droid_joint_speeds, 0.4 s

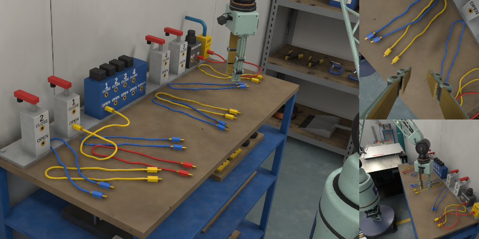R joints 33 32 109 -3 37 104, 626 -404 121, 0 -3 -100, 71 -70 2, 49. Torso joints 128. Base. Camera -28 1145 823, 42 -77 -48, -85 -52 9

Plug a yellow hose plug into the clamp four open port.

[-0.09, -0.07, 0.41, 0.06, -0.35, 1.26, 0.72, 0.000, 0.000, 0.000, 0.000]
